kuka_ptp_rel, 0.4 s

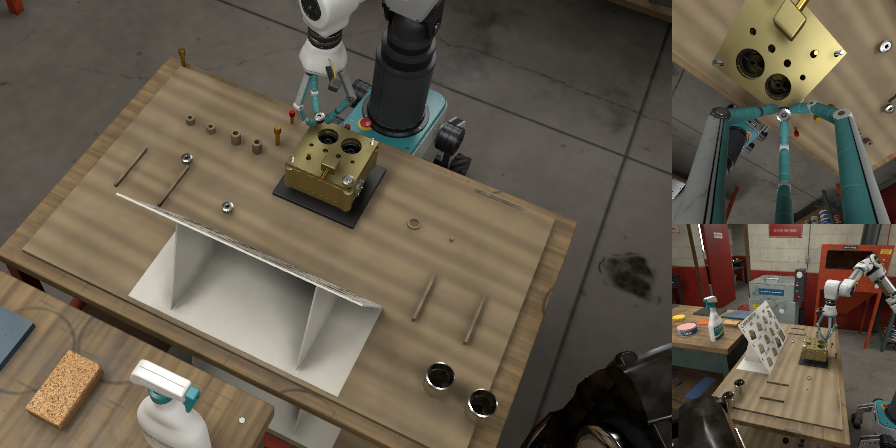R joints 153 11 -116 103 135 -72 147, 562 51 128, 0 0 -100, 26 -96 0, 20, tips 0 -17 199, 14 8 199, -14 9 199. Torso joints 154. Base. Camera 1451 535 1250, -51 -24 -83, -51 86 7

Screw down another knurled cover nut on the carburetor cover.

PTP_REL {A1 -7.43, A2 3.40, A3 8.26, A4 0.89, A5 -7.61, A6 -6.25, A7 -40.89}
GRIP(25.1)
SET_thumb({thumb_x 0.0, thumb_y -2.0, thumb_z 0.1})
SET_index({index_x 2.6, index_y 0.9, index_z 0.3})
SET_middle({middle_x -1.7, middle_y 1.4, middle_z 0.3})
